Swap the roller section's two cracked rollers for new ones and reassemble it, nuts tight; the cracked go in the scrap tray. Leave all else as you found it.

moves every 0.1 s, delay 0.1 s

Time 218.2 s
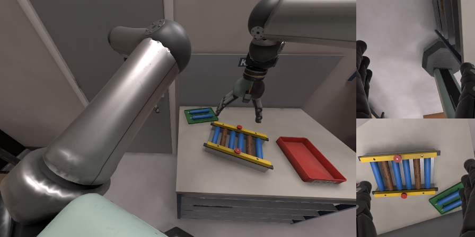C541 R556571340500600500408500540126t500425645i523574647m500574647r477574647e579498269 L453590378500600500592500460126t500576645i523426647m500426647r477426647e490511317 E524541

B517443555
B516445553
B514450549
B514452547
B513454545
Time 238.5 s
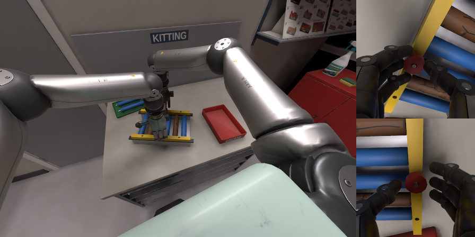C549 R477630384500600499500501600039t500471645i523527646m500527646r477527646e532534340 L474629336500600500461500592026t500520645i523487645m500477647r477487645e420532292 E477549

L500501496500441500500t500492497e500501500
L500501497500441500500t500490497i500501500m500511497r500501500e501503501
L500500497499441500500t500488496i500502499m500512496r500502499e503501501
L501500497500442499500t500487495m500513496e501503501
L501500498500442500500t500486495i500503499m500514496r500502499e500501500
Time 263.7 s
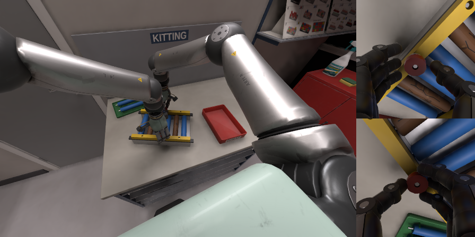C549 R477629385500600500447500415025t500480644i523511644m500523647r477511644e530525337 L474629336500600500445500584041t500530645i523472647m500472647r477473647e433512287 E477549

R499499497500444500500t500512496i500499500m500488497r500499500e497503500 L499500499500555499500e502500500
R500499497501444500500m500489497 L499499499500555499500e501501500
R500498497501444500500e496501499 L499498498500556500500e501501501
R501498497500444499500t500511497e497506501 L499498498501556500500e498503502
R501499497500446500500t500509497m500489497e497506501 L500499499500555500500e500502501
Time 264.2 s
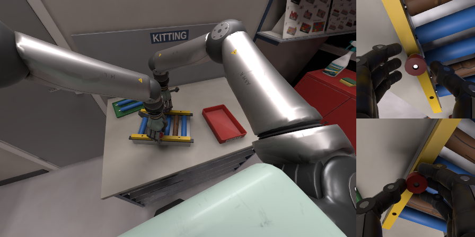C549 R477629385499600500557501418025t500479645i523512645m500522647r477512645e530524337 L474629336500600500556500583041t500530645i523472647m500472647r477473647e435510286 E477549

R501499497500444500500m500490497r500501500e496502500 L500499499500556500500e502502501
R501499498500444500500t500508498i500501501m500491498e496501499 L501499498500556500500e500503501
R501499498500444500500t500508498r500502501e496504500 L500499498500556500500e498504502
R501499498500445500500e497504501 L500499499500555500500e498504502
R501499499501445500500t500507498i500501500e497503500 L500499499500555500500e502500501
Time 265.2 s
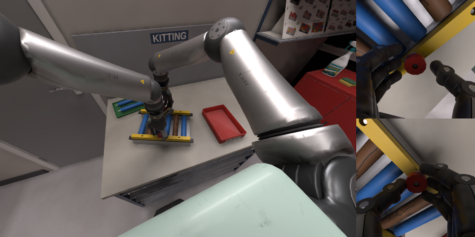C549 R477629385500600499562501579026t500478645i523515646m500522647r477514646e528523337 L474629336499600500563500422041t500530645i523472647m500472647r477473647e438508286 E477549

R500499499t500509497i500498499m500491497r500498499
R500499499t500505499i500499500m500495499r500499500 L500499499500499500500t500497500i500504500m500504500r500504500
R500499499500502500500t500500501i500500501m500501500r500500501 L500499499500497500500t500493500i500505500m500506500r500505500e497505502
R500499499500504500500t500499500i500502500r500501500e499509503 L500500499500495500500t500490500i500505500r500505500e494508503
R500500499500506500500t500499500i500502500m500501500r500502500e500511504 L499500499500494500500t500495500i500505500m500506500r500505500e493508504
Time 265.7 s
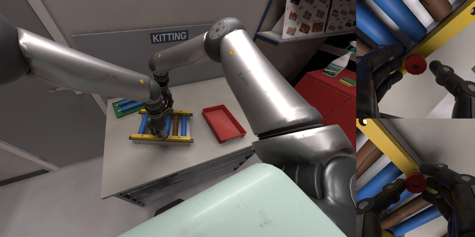C549 R477629385500600499563501578027t500478645i523514646m500522647r477515646e528523336 L474629336500600500564500423036t500528645i523475647m500474647r477475647e436509286 E477549

R500500499500511500500i500502500m500501500r500502500 L500500499500489500500t500495500i500505500m500506500r500505500e490511505
R500499499500519500500t500499500i500502500m500502500r500503500e501512503 L500499499501481500500t500499500i500502500m500502500r500502500e486516506
R500499498500532500500t500495499i500506500m500505500r500506500 L500499498501468500500t500487496i500505498m500506498r500505498
R500498498500547500500t500491499i500511500m500506499r500510500 L499499498500454500500t500476490i500510496m500513495r500510496
R500498498500555499500t500493500m500504500r500509501 L499499499500445500500t500472487i500513495m500516494r500512495
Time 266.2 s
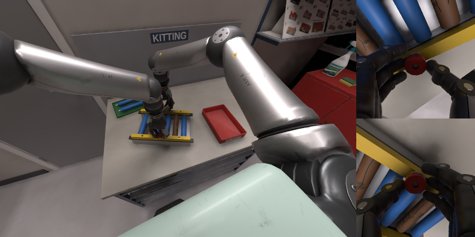C549 R477629385499600499580501560030t500476645i523517646m500524647r477517646e531528339 L474629336500600500581500441028t500523645i523480647m500478648r477480647e430514288 E477549

R499499498500558499500t500497500i500507501m500502500r500507501 L499499499500442501500t500476489i500508497r500508497
R499500498500558500500 L497498499500441501500t500479491i500505499m500519494r500505499
R499499498500558500500t500501500m500500499 L496498499500441500500t500483493i500501501m500518495r500500501
R499499498500557499500i500501500 L496498498500443500500t500485494i500499501r500498502
R499499497500557499500e496509501 L497498497500443500500t500487495i500497501m500514496e493512502
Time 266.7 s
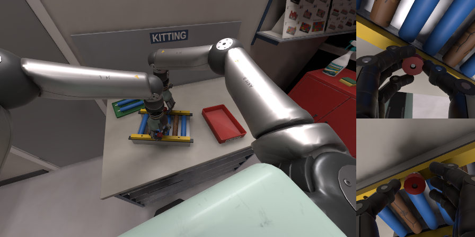C549 R477629385499600500587501451041t500470645i523527647m500529647r477527647e533535340 L474629336500600500586500550024t500518644i523491643m500476647r477492643e424524290 E477549

R499499498500556500500e497504500 L498498497500444500500t500490497i500496502m500512497r500496502
R500498498501555500500e497503500 L498498497500445500500t500492497i500495501m500510497r500496501
R500499498500556500500e495501499 L499499497500444500500t500494498i500496502m500509498r500495502
R500499498500555500500e494500499 L499498497500444500500t500494498i500496501r500496501e499507501
R500498498500555500500e495502499 L499498497500444500500m500510498e500503501
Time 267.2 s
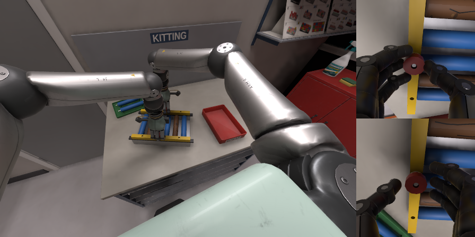C549 R477629384500600500509500400041t500470645i523528647m500528646r477527647e534537341 L474629336500600500508500600026t500520645i523487645m500477647r477487645e420531291 E477549

R500499497500556500500e495502500 L500499497500445500500t500493497i500499500m500510497r500499500e501503501
R501500498500555500500e494502499 L500499497500446500500t500492497e503499501
R500499498500556500500e494503499 L500499498500444500500e502500501
R500499498500556500500e494502499 L500499498500444500500t500489496i500502499m500511496r500502499e501499500
R500499498500555500500e494501499 L501499498500445499500t500488496m500511497e501500500
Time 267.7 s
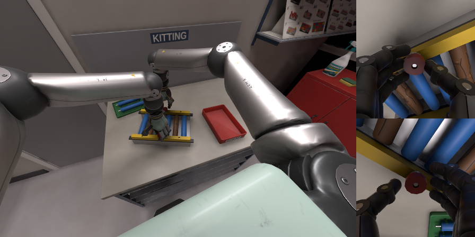C549 R477629385500600500412500453041t500470645i523528647m500528646r477527647e534537341 L474629336500600500411500546026t500521645i523484645m500478647r477485646e420532292 E477549

R499498498500556500500 L501498498500444500500i500502499m500512496r500503499e500501500
R500499498500556500500e494503499 L501498498500444500500t500487496i500502500e501501501
R500500498500555500500e495500499 L501499499500445500500m500513496e501502501
R500498499500556500500e495501499 L501500499500444500500t500488496e501501500
R501499499500556500500e495502499 L500499499501444500500t500490496i500499500m500512496r500499500e501503501
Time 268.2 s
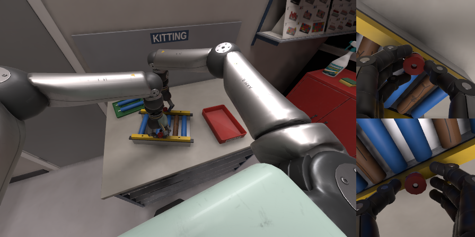C549 R477629385500600500415500553041t500470645i523528647m500528646r477527647e533537341 L474629336500600500416500446025t500520645i523487645m500477647r477487645e421532292 E477549

R501499499500555500500 L500499500501444500500t500491497m500510497e499501500
R500499498500556500500 L500499500500443499500t500492497e500504501
R500500498500541500500 L500497499500460500500t500491497m500511497
R500500499500517500500 L500494499500484500500t500490497
L499489499m500512496e500491498
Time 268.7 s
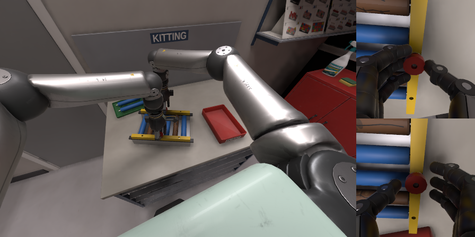C549 R477629385500600499497501600041t500470645i523528647m500528646r477527647e533540341 L474628336500600500499500400025t500520645i523486645m500477647r477486645e420532292 E477549

L499484499i500501500e504482497
R500498498 L500486499501500500500e503485497
Le502494499
hold
Lt500492498i500499501m500512497
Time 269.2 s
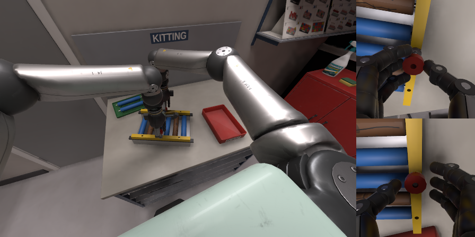C549 R477629385500600499500501600041t500470645i523528647m500528646r477527647e533540341 L474623336500600500502500400025t500519645i523487645m500476647r477486645e420527291 E477549

Lt500493498
Lm500511498r500499501
Rt500503500i500498500m500498500r500498500 L499496497t500495498i500499500m500510498
R500498498501498500500t500506500i500494500m500495500r500494500e495497499 L500488495r500498501
R499499498501496500500t500509500i500491500m500491500r500495500e494493498 L501484493500505500500t500496499i500498500
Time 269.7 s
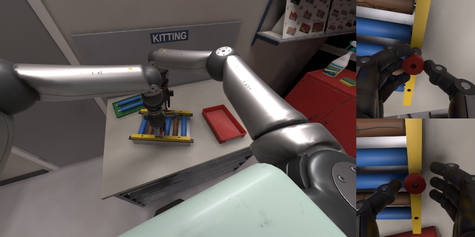C549 R477629385500600499500501600040t500470645i523528647m500528646r477527647e533540341 L474623335500600500502500400026t500519645i523486646m500476648r477486645e420526290 E477549

R500499498500495500500t500505500i500495500m500491500r500495500e493495498 L501489492500518500500t500497499m500509497
R500499498500491500500t500505500i500495500m500496500r500495500e493496498 L500497493500530500500m500510497
R500498499500483500500t500500499i500496500m500501500r500495500 L500501493500538500500t500496499m500511497
R500498498500473500500t500510497i500496499m500496499r500497499 L501504490500543500500t500494498
R500498498500458500500t500522492i500491497m500489497r500492497 L502506489500544500500t500492498i500501500m500511497r500501500e503492498
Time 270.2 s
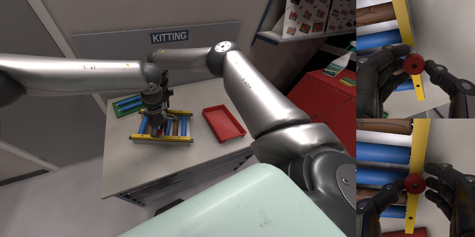C549 R477629385500600499483501599028t500476645i523519647m500522647r477520647e533536341 L474619332500600500462500407026t500520645i523484646m500477647r477485646e420521289 E477549

R500498498500447500500t500530486i500487495m500483495r500488495 L502508488500543500500e505491498
R500498499501445500500t500526488i500490496m500484495r500490497 L502508488500543500500i500502500
R499498501501445500500t500524489i500493498m500481494r500493498 L502508488500542500500t500493498i500501500m500510498
R498498501500443500500t500519492i500499500m500483495r500499500 L502510488500543500500t500494498m500509497r500499500
R498498500500442500500t500516494i500502502m500485496r500502501 L501510488500543499500t500495498i500499500e506492498
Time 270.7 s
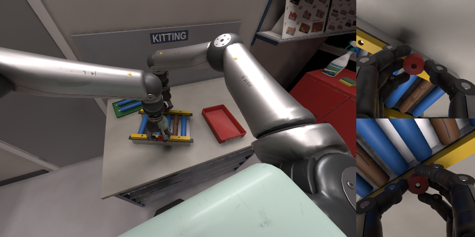C549 R477629385501600500410501544024t500482644i523507642m500524647r477509643e531531340 L475623327500600500406500466026t500520645i523485646m500477648r477485646e421517288 E477549

R498498500500443500500t500513495i500504501m500486496r500503501 L501509488500543500500t500497498i500498500m500508497r500498500e507492498
R497498499500444500500t500510497i500505502m500488497r500505502 L501509488500542500500t500497499m500508498e507495499
R497498498500444500500t500508497i500504501m500489497e494498498 L501509488500542500500t500495498i500499500m500510497e507495499
R497498498500444500500t500507498i500504502m500488497r500504502e497504501 L500508487500542500500t500492498i500502500m500511497r500502500e507494499
R498499498500445500500e497504501 L500508488500541500500t500487496i500504499m500513496r500504499e508494499
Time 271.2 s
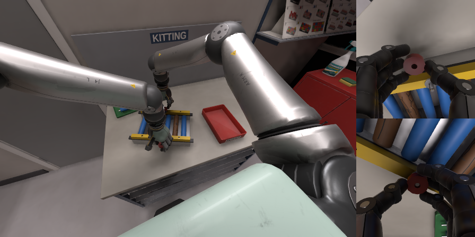C549 R477629385500600500419500441026t500480645i523511644m500523647r477512644e529525337 L477629321500600500411500546026t500521645i523483646m500477647r477484646e425513287 E477549

R498499497500445500500e497502500 L501508488500541499500t500486495i500504499m500514496r500505499e509495499
R498499497500444500500m500489497r500501500e496501499 L501509488500542500500t500489496m500513496r500503499e508498500
R499499497500444500500t500507498i500501500r500501500e496501499 L501510488500542500500t500492497i500501500m500512497r500501500e502506503
R499499497500443500500m500491498e497503500 L502510490500539500500t500495498i500498500m500511497r500498500e501507504
R499499497500445500500i500501500r500501500e497502500 L502508492500533500500t500496499i500497501m500510497r500497501e499509504
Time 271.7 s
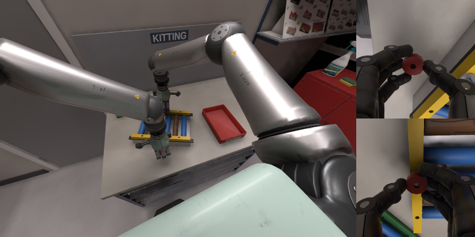C549 R477629385500600500511500401026t500479645i523513645m500523647r477515645e529525337 L478634315500600500471500596025t500519645i523487645m500476648r477488645e429511286 E477549

R499499497500445500500e496501500 L501515493500523500500t500497499r500497501e496517507
R499499497500445500500m500491497e496502500 L501526494m500511497e493530511
R500499497500445500500e497503500 L501529496t500495499m500512497e494534512
R500499497500443500500e497503500 L501526497500500500500t500494498
R500499498500444500500e497503500 L500517499t500493498i500501500r500501500
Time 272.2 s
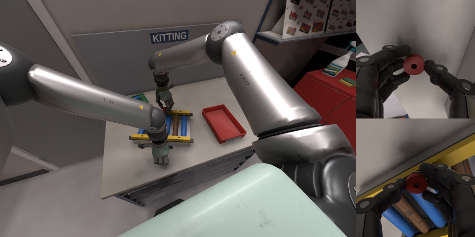C549 R477628385500600500592500461026t500479645i523514645m500522647r477516646e530525337 L479646312500600499505501600026t500520645i523485646m500477647r477485646e428522291 E477549

R500499498500445500500t500509497m500490497e496504500 L500508498501500500500
R500499498500444500500i500499500r500499500e496502499 Lt500493498m500510497
R501499498500445500500t500510497e496501499 Lt500494498i500499500m500509498r500499500
R501498498500451500500m500489497
R501495499500473500500 Lm500508498
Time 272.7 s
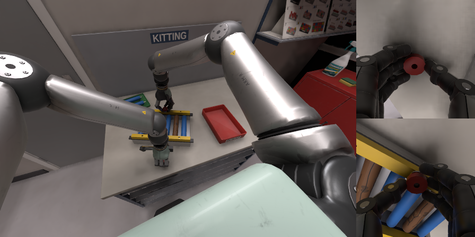C549 R477628385500600499579501562026t500479645i523514645m500522647r477515645e529525337 L479650312500600500506500600025t500521645i523485646m500478647r477486646e428526292 E477549

R501491499501492500500e500502501
R501487499t500507498m500491498 Lt500493498m500509498
R501486499t500506498i500501500r500501500 Lt500492498i500501500r500501500
R500490498m500491498
Rt500505498
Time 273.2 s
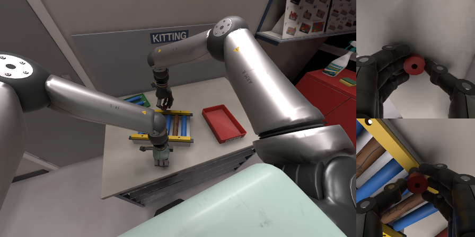C549 R477624385500600500561500579026t500480645i523513645m500523648r477515645e530522337 L479650312500600500506500600025t500521645i523484646m500478647r477485646e428526292 E477549

Ri500501500 Lt500493498
Rm500489497 Lt500494498r500499500
R500497499500501500500t500506498 Lt500496499m500506499
R503491500500502500500t500507498i500499500m500488497r500499500 L500499499t500499500m500501500r500499500
R505487501500507500500t500508497m500488496 Lt500501500i500499500m500499500
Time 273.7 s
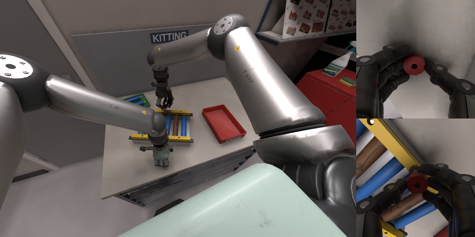C549 R477623385500600500562500578026t500480645i523515645m500523648r477516646e530521336 L479650312500600500506500600025t500521645i523485646m500478647r477485646e428526292 E477549

R506491501500521500500e505508504 L500498499
R507497502500533500500e507516507 L499497499t500501500i500498500m500499500r500499500
R510501503500540500500t500508498e507517507 L499497500t500501500i500498500m500499500r500498500
R511503504500542500500 L499497500t500504500i500496500m500496500r500496500
R512503504500542500500 L500497499t500507499i500491500m500494499r500491500
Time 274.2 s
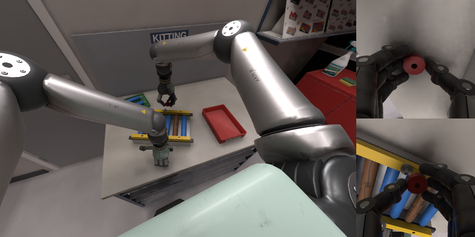C549 R481620387499600500593501536025t500480645i523514645m500523647r477515645e535524338 L479649312500600500505500600030t500522646i523483646m500475648r477483646e428525292 E477549

R512504503500542500500t500507498m500490497e505510504 L500495498t500509499i500488500m500492499r500488500
R511504503500542500500t500506498 L499491498t500510499i500487501m500491499r500487501
R511504503500542500500r500501500 L498485498m500495500r500490501
R511504504500542499500t500505498i500501500m500491497 L499481499i500494501m500498500
R512504505500543499500 L500477500m500501500
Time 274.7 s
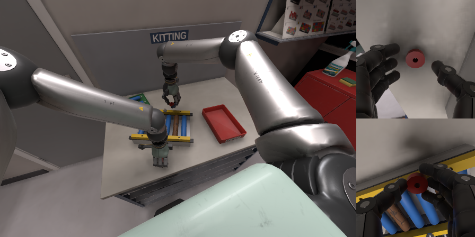C549 R487622389499600500594501465026t500480645i523514645m500523647r477515645e541530341 L478646312500600500505500600049t500532645i523470646m500466647r477470647e427523291 E477549

R512503504500542500500m500489497e503507502 L500477501
R513503504500542500500t500507498i500499500m500488497e503502501 L500476503
R512503504501542500500t500509497m500487496r500498499e503503501 L498477506
R512504504501542500500t500510497i500498499e504505501 L497476512499500500500
R511504504500543500500e502506501 L494471524497500500500
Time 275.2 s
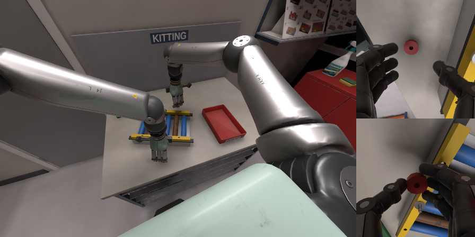C549 R495625393500600501531501405025t500480645i523514645m500523647r477515645e545533342 L478632315500600500505500600051t500535645i523467647m500467647r477467647e425514287 E477549

R511503505500543500500t500509497r500499500e502506501 L492469534496500500500
R512504505500543500500e502505501 L492471539496500500500
R512505504500542500500e502506501 L494480536497500500500
R512505504500543500500t500508498e503508501 L495493526498500500500
R512504504500542500500t500507498i500501501m500488497e501507501 L497508513
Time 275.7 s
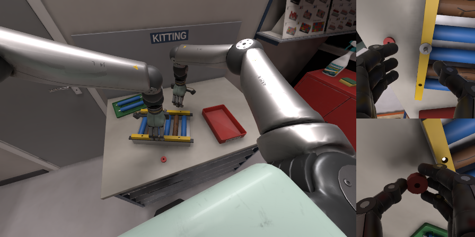C549 R501628396500600500459500409025t500480645i523512645m500523647r477514645e548535342 L475619332500600494505506600051t500535645i523467647m500467647r477467647e429510286 E477549

R512503503500542500500m500489497r500501501e501506501 L497520504
R511503503500542500500e500505501 L498522500500500500500
R512504504500543500500t500506498m500490497e500507501 L499514498e501514507
R512504504500543500500r500501500e500509501 Le499507503
R512505503500543499500t500505499i500501500e498508501
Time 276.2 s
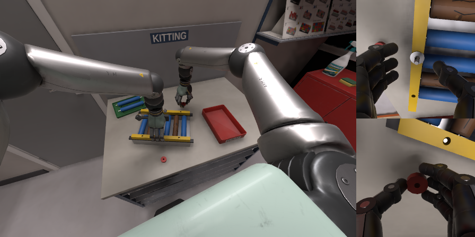C549 R507631399500600500406500467025t500480645i523513645m500523647r477515646e551538343 L474627336500600492506508600051t500535645i523467647m500467647r477467647e432516289 E477549

R511504503500542500500m500491498e500508501
R512504504501542500500r500501500e501509501 L499499498
R513504504500542500500m500490497e499505500
R511503504500542500500m500491497e496505500
R510503503500542500500t500505498e498507501
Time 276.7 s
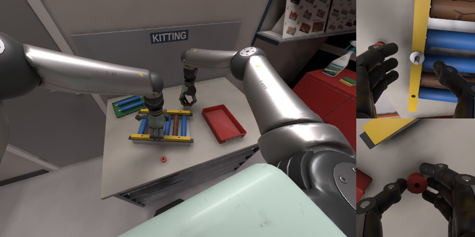C549 R514634402500600500411500546026t500479645i523514646m500523647r477516646e553541343 L474627336500600492506508600051t500535645i523467647m500467647r477467647e431516289 E477549

R511504503500542500500i500501500m500492498e498507501
R510506503500540500500e497510501
R508507501500535499500t500506498m500490497e495511501
R506509501501526499500t500508498i500499500m500489497r500499500e495508500
R504519501501514500500t500509497i500498499m500488496r500498499e494510501
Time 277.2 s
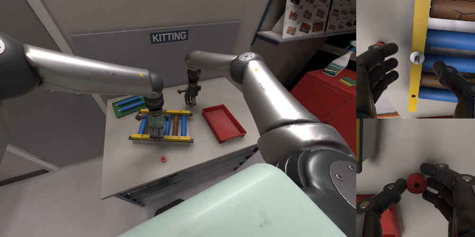C549 R520637405500600499468501595026t500479645i523515646m500523647r477516646e554545343 L474627336500600492506508600051t500535645i523467647m500467647r477467647e431516289 E477549

R503528500
R502526499
R501520498t500507497i500499500
R500509498
hold
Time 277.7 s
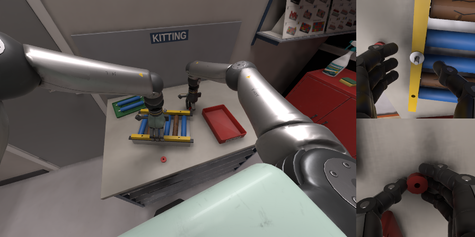C549 R521650406500600499479501598025t500480645i523513645m500523647r477514645e552551343 L474627336500600492506508600051t500535645i523467647m500467647r477467647e431516289 E477549

Rt500510497i500499500m500487497r500499500
Rt500512496i500498499m500486496r500498499
Rt500508498i500499500m500491498r500499500 Lt500498500i500503500m500503500r500503500
R500498498t500501499i500501500m500498499r500501500 L499501499t500495500i500505500m500505500r500505500
R500497498t500499500m500501500 L499505499i500505500m500505500r500505500
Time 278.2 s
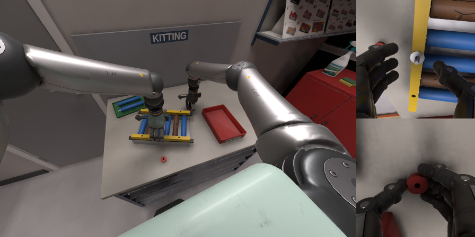C549 R521650406500600500479500598025t500480645i523512645m500523647r477513644e552552343 L474627336500600492506508600049t500534645i523468647m500468647r477468647e431516289 E477549

Rt500498500i500502500r500502500 L500515499t500495500i500504500m500504500r500504500e500516506
R499497498i500502500r500502500 L500524499501500500500t500495499i500503499m500503499r500503499e498526509
R499496498t500498500i500502500m500501500r500502500 L499527499t500500501i500501500m500501500r500501500e499527509
Rt500496500i500505501m500503500r500505501 L499523499t500499500e500523507
R500497497t500492500i500511501m500507500r500510501 L500511499m500501500e501514504
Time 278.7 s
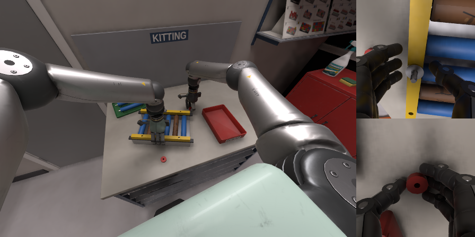C549 R521649406500600500479500598030t500478645i523515645m500525647r477516645e553551343 L474638336500600493506507600039t500529645i523473647m500472646r477473646e430525292 E477549

R501495497t500490500i500515501m500509499r500514501 L500502498m500501500
R501489497t500490500i500514501m500508499r500513501
R500485497i500510501r500509501
R498481498m500501500
R496478497m500499500
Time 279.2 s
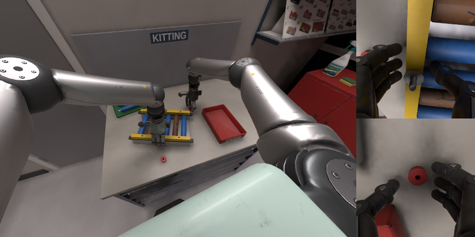C549 R521645406500600500479500598050t500467645i523531646m500534646r477531646e554549343 L474639336500600493506507600038t500529645i523473647m500473647r477473647e429528293 E477549

R494478495
R490477493500501500500r500501500
R480477488501504500500e495484499
R469476484502507500500e490482499
R459479477502508500500e487486499
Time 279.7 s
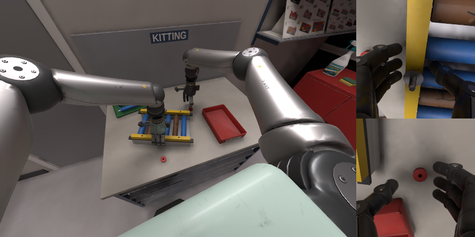C549 R514633402500600501483499599050t500465645i523532647m500533646r477533647e555541343 L474639336500600493506507600038t500529645i523473647m500473647r477473647e429528292 E477549

R452482474502508500500e482490499
R451483475502508500500e476488498
R451482476502508500500e470487497
R453483478502508500500
R458486480502507500500
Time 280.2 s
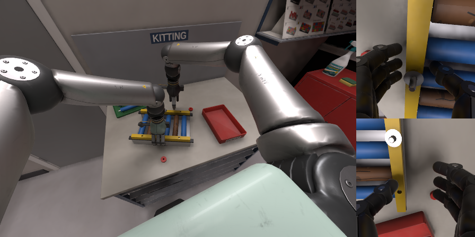C549 R489623390500600505499495600050t500465645i523532647m500533646r477533647e546533342 L474640336500600493506507600038t500529645i523473647m500473647r477473647e430528293 E477549

R469493484501505500500
R482503489501503500500
R492515494
R498519497
R501512499
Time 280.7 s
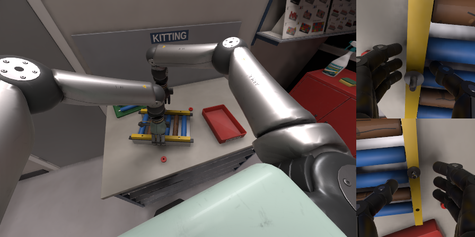C549 R477625385501600507506493600050t500465645i523532647m500533646r477533647e537534341 L474639336500600493506507600038t500529645i523473647m500473647r477473647e430528293 E477549

R500503499
hold
hold
R500499498t500502500i500497500m500498500r500498500 Lt500498500i500503500m500502500r500503500
R500502498t500505500i500495500m500495500r500495500 Lt500494500i500506500m500506500r500506500
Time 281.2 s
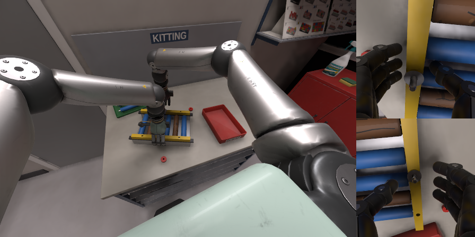C549 R477627385501600507506493600050t500465645i523532647m500533646r477533647e536536341 L474639336500600493506507600038t500529645i523473647m500473647r477473647e430528293 E477549

R500513498i500495500 Lt500491500i500510500m500509500r500509500
R500523498t500505500m500495500r500496500e496513501 Lt500489500i500511500m500511500r500511500
R500525498i500498500m500498500e496514501 Lt500491500i500507500m500507500r500508500
R499522498t500510497i500494499m500495499r500495499e494512500 Lt500491497i500505498m500505498r500505498
R500513497t500501500i500499500m500499500r500499500 Lt500482492i500510496m500509496r500510496
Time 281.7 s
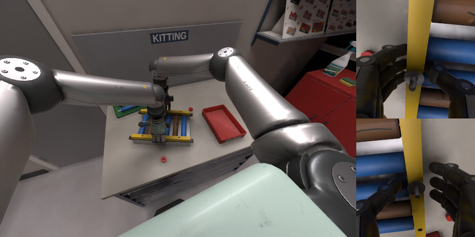C549 R477637384501600507506493600040t500471645i523527647m500528646r477528647e536541342 L474640336500600493506507600018t500519645i523483647m500483647r477483647e430528293 E477549

R500503498 Lt500472484i500516493m500516493r500516493
R500499499500500501500i500502500 Lt500470483i500517493m500517494r500517493
R500499498 L500498498i500518492m500518493r500518493
Ri500501500 L499493498
L499487499
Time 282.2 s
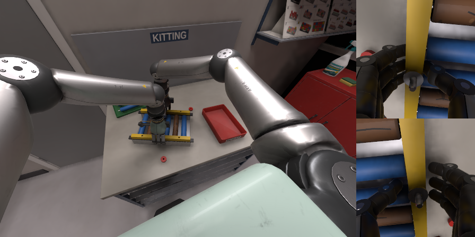C549 R477639384500600507505493600037t500472645i523526646m500527646r477526647e536542342 L474639336500600493506507600014t500516643i523485646m500485646r477485646e430528293 E477549

L499480499i500518493
L500474498
L500472498
L500473498
L499483498
